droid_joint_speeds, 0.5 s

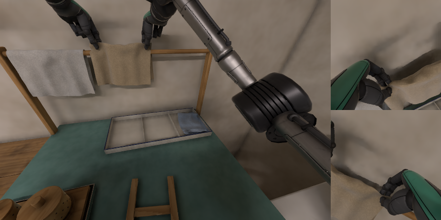R joints 100 7 -45 64 39 -76 36, 685 14 385, 38 23 -90, 91 11 41, 1, tips 16 41 123, 23 56 125, 7 56 125, -10 42 57, -22 41 52. L joints 124 34 -83 63 80 -76 41, 670 197 387, 19 -18 -96, -98 -14 -17, 0, tips 15 -39 123, 23 -55 125, 6 -54 124, -10 -42 57, -22 -41 52. Torso joints 243. Base. Head -6 26. Camera 148 -9 425, 83 -9 -54, -10 -100 1

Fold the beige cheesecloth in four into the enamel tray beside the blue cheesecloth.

[0.01, 0.00, 0.00, 0.00, 0.00, 0.00, 0.00, 1.00, 0.000, 0.000, 0.000, 0.000, 0.000, 0.000, 0.000, 0.000, 0.000, 0.000, 0.000, 0.000, 0.000, 0.000, 0.000, 0.00, 0.00, 0.00, 0.00, 0.00, -0.01, 0.00, 1.00, -0.001, -0.002, 0.000, 0.000, 0.003, -0.001, 0.001, 0.002, 0.001, 0.000, 0.000, 0.000, 0.000, 0.000, 0.000, 0.000, 0.000, 0.000, 0.000, 0.00, 0.00]
